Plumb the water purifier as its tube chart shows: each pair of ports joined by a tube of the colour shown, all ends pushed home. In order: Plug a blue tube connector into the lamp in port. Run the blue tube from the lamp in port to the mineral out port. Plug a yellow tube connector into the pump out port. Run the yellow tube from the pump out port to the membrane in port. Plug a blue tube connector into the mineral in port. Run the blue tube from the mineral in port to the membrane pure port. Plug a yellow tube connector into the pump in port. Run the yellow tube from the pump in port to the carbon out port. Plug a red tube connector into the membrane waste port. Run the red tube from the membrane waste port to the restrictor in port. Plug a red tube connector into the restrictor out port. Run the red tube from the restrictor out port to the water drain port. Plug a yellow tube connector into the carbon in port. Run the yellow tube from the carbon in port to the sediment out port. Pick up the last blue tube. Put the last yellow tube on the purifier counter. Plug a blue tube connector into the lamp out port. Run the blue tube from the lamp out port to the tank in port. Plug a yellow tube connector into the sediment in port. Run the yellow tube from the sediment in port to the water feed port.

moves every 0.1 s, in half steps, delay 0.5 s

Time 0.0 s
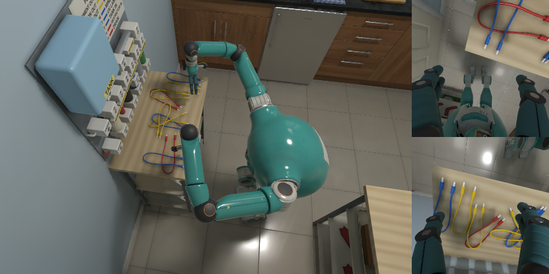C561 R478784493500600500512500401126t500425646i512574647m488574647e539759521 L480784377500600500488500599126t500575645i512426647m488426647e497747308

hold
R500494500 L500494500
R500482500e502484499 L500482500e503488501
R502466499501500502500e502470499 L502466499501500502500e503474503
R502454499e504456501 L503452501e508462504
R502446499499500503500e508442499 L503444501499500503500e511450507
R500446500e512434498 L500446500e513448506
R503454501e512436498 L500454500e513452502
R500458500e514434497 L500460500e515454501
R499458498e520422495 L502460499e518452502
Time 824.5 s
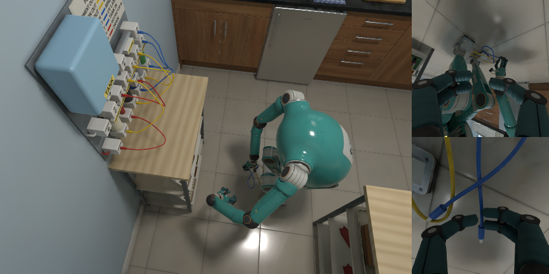C561 R586999455499600499405498468004t500489628i512510630m488510630e590883490 L541941380560571537440509579026t500522629i512479630m488479630e557860321

Rt500499501i500501501m500500501
hold
Rt500499501m500501501
hold
hold
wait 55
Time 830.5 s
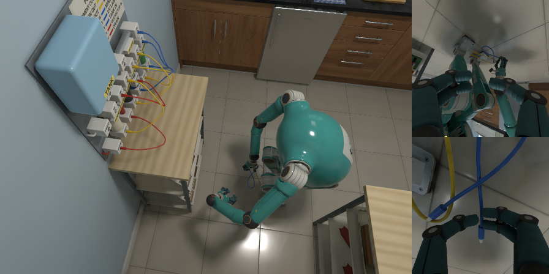C561 R586999455499600499405498468004t500489629i512510631m488510631e590883490 L541941380560571537440509579026t500522629i512479630m488479630e557860321

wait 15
Rt500505500i500495500m500495500
R497500499
R496500501i500495500m500495500
R498500505500498500500t500504500i500495500m500495500
R497500510t500504500i500494500m500495500
R496500512500498500500t500500499i500494499m500494499
R493502517500496500500t500503498i500496498m500497498
R491504518499496498500t500506496i500494496m500495496
R493502517499496498500t500509495i500494495m500494496
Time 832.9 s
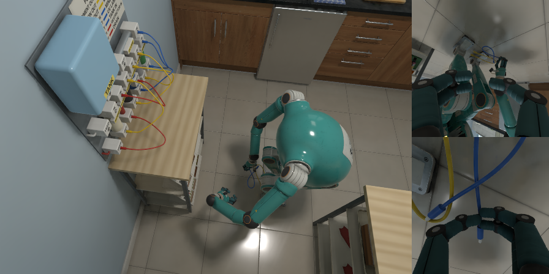C561 R586999455499600499405498468000t500493630i512506632m488506631e589883490 L541941380560571537440509579026t500522629i512479630m488479630e557860321

R492502520
R495500515499498498500t500505497m500496498
R494500513499496498500
R494500513499496498500
R495500515499496498500i500497498
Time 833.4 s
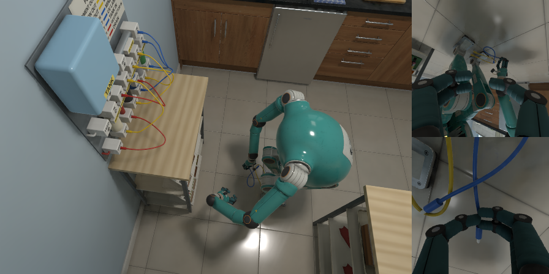C561 R584999458499600498407499465000t500495629i512502631m488502630e588882492 L541941380560571537440509579026t500522629i512479630m488479630e557860321

R494502513
R494502508498498501500t500501500i500501500m500501500
R496500506498498501500
R498500505
Rt500502499i500499499m500498499
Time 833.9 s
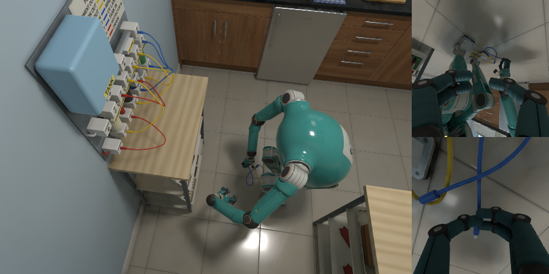C561 R583999462501600498408500462000t500496628i512502630m488502630e587881494 L541941380560571537440509579026t500522629i512479630m488479630e557860321

hold
hold
hold
hold
hold
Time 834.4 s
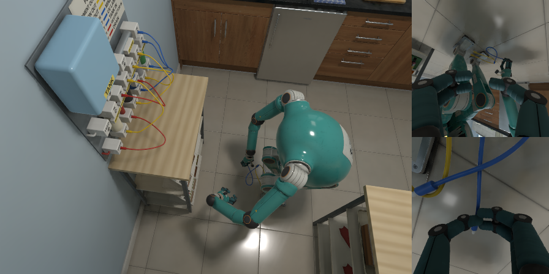C561 R582999464501600497408500460000t500496629i512503630m488503630e587881494 L541941380560571537440509579026t500522629i512479630m488479630e557860321

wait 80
R500498500t500501499
R501496502t500500499i500500499m500500499
R496498508t500491501i500509500m500508500
R494500513t500483502i500517501m500517500
Rt500483501i500516501
Rt500488500i500513501m500513501
hold
Ri500503500m500503500
hold
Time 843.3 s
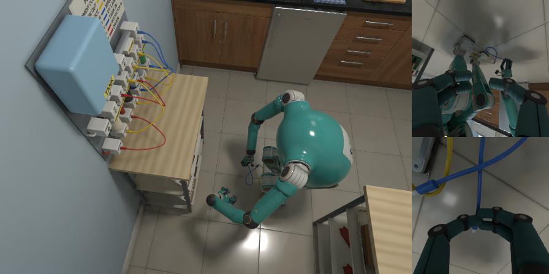C561 R582999465501600497408499461000t500492629i512506630m488506630e586880496 L541941380560571537440509579026t500522629i512479630m488479630e557860321

hold
hold
hold
hold
hold
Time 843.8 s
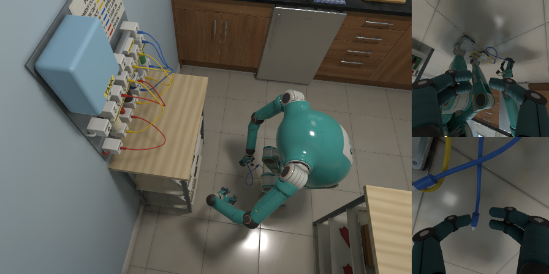C561 R581999465501600497408500460028t500477630i512522631m488522631e586880496 L541941380560571537440509579026t500522629i512479630m488479630e557860321

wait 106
R501500502501500497500
R501500504501500496500t500501500i500499500
R500498506499502496500
R501500510501504496500m500499500
R503500509500504494500t500501500
R505500507499504492500m500499500
R501502510500506489500t500502499i500498499m500498499
R502502506500508487500t500500499i500499500m500500501
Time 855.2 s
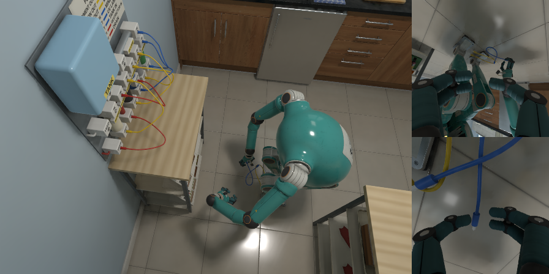C561 R582999466503600497408501461027t500477630i512521631m488522631e585880496 L541941380560571537440509579026t500522629i512479630m488479630e557860321

R501504504499506490500t500502499i500498499m500499499
R501508502t500500501i500500501m500500501
R500510500501502497500t500500501
R500510500i500501500
R500508500500500500500
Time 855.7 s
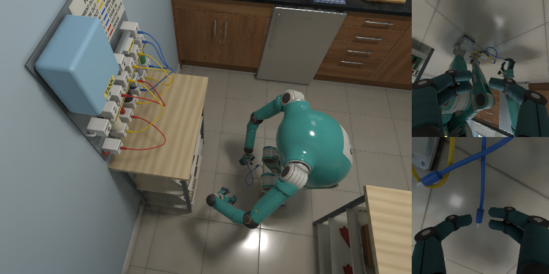C561 R583999468510599496407509465025t500479629i512520630m488520630e584879495 L541941380560571537440509579026t500522629i512479630m488479630e557860321

R500508500
hold
R500504500
hold
Rt500505500i500495501m500494500
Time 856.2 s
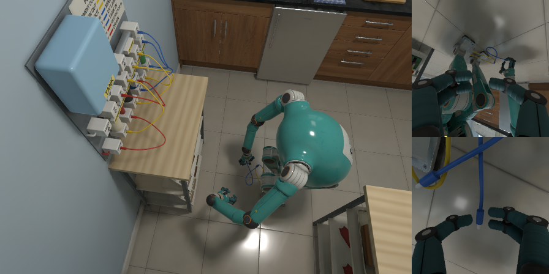C561 R583999469514599496406512468024t500479630i512520631m488520631e587881492 L541941380560571537440509579026t500522629i512479630m488479630e557860321

hold
Ri500495500
Rt500500499i500499499m500499499
Rt500502498i500498498m500498498
Rt500498500i500499500m500499500
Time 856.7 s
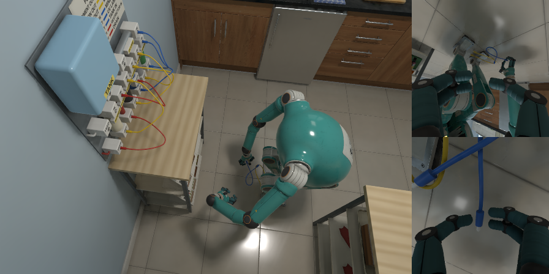C561 R583999469514599496406512468024t500479630i512520630m488520631e588882490 L541941380560571537440509579026t500522629i512479630m488479630e557860321

Rt500501499i500497499m500497499
Rt500503499i500496499m500496499
Rt500505500i500496500m500495500
Rt500501501i500501501
Rt500498501m500499501
Rt500501499i500499499m500500499
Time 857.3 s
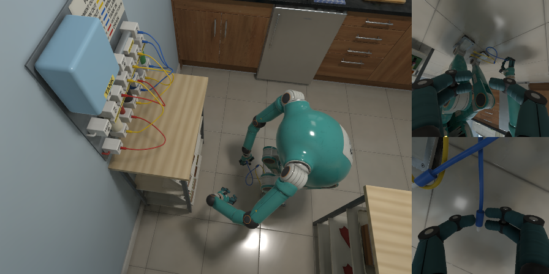C561 R583999469514599496406512468014t500483629i512515630m488514630e589882490 L541941380560571537440509579026t500522629i512479630m488479630e557860321

Rt500504497i500496498m500499498
Rt500507497i500494498m500496498
hold
hold
Rm500495498
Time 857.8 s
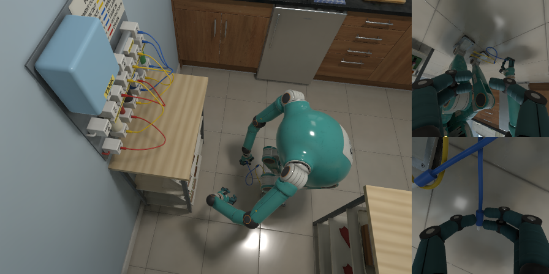C561 R583999469514599496406512468011t500484630i512514631m488510631e588882490 L541941380560571537440509579026t500522629i512479630m488479630e557860321

Ri500496498
Rt500505498
hold
hold
hold
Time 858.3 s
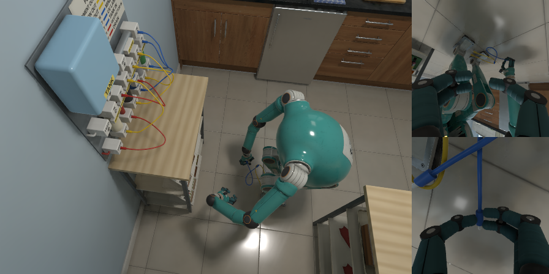C561 R583999469514599496406512468007t500486629i512512630m488510630e588882490 L541941380560571537440509579026t500522629i512479630m488479630e557860321

hold
hold
hold
hold
hold
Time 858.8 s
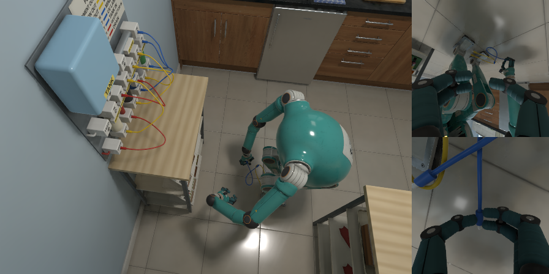C561 R583999469514599496406512468007t500487629i512512630m488510630e588882490 L541941380560571537440509579026t500522629i512479630m488479630e557860321

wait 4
R499500503
R498498505
R495498510
R494500513
R494500513
R492498513
R491498516
R493500515
R493500517
R493500515
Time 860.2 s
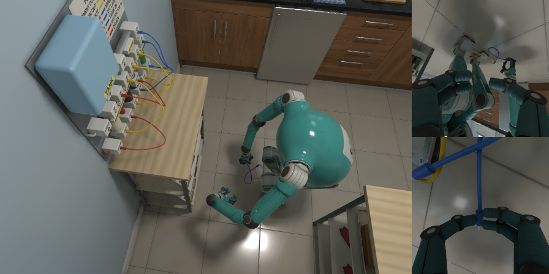C561 R582999471514599496406512468007t500487629i512512630m488510630e588882492 L541941380560571537440509579026t500522629i512479630m488479630e557860321

R492500513
R493500511
R494500508
hold
R499500503
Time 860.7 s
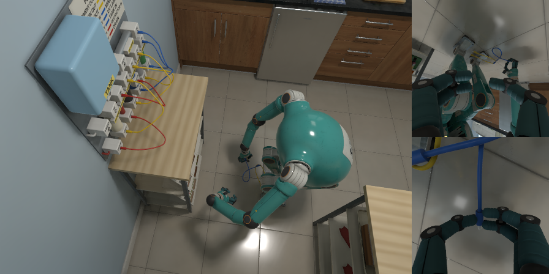C561 R579999476514599496406512468007t500487629i512512630m488510630e588882494 L541941380560571537440509579026t500522629i512479630m488479630e557860321

hold
hold
hold
hold
hold
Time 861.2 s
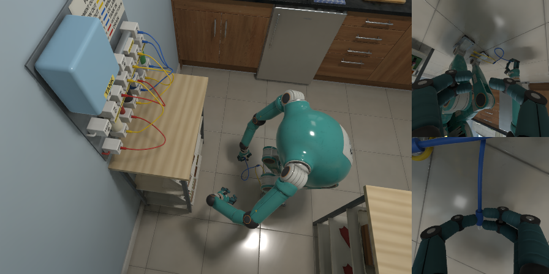C561 R578999478514599496406512468007t500487629i512512630m488510630e589882495 L541941380560571537440509579026t500522629i512479630m488479630e557860321

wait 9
Rt500506497i500496499
hold
hold
Rt500503498i500498499m500497499
Rt500499500i500500499m500499500
Rt500498500i500502500m500501500
Rt500497500i500503500m500503500
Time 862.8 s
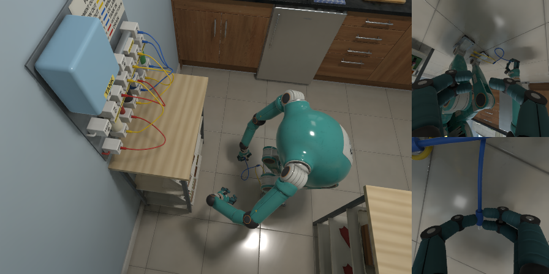C561 R578999478514599496406512468007t500487629i512512631m488510630e589882495 L541941380560571537440509579026t500522629i512479630m488479630e557860321

Rt500495500i500506500m500508500
Rt500495500i500506500m500508500
hold
hold
hold
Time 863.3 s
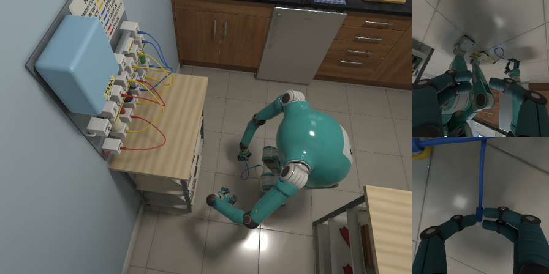C561 R578999478514599496406512468010t500485629i512513631m488511630e589882495 L541941380560571537440509579026t500522629i512479630m488479630e557860321

Rm500501500
R499500498
R501498496
R503498490
R504500488
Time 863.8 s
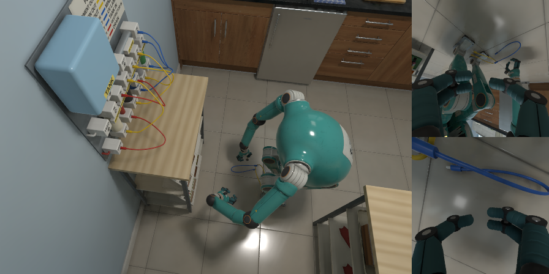C561 R578999478514599496406512468021t500480629i512519631m488518630e589882495 L541941380560571537440509579026t500522629i512479630m488479630e557860321

R505500485
R505500485
R505500485
R505500485
R505500485
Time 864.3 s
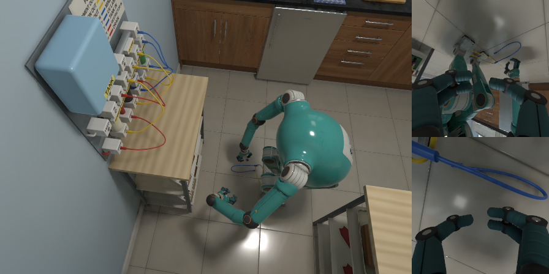C561 R579999476514599496406512468022t500480629i512519631m488519631e588882494 L541941380560571537440509579026t500522629i512479630m488479630e557860321

R504500488
R504502492
R502502493
R502500495
hold
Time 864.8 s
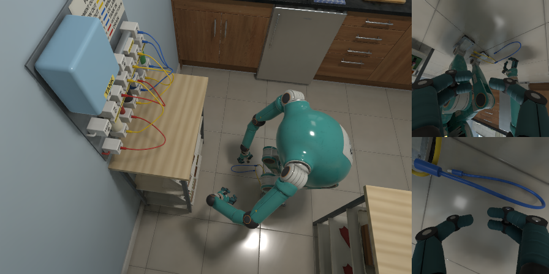C561 R580999472514599496406512468022t500480629i512519631m488519631e588882493 L541941380560571537440509579026t500522629i512479630m488479630e557860321

hold
hold
hold
hold
hold
